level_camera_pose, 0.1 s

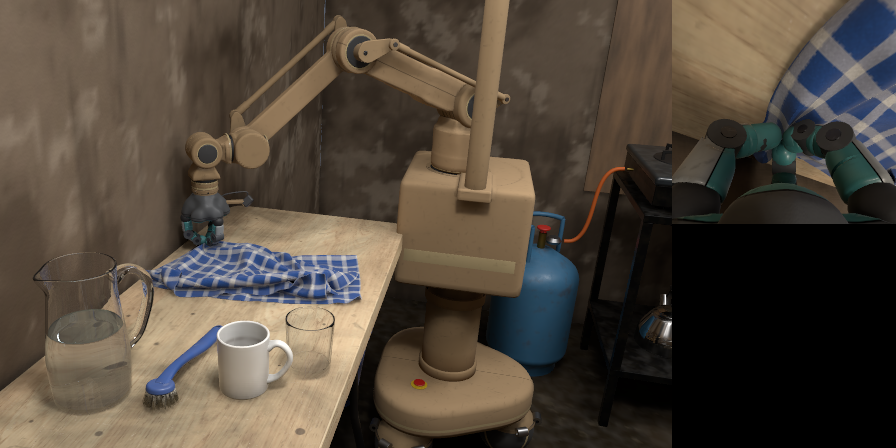R -282 569 1386, 0 100 0, -23 0 -97, 3, tips 0 -14 112, 9 5 110, -9 5 110. Camera 592, 1 35 94, 100 -4 0
R429642596500600500477500403003t500500500i500500500m500500500

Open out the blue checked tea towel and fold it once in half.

R429641597500600500477500403000t500505496i494496495m507496495
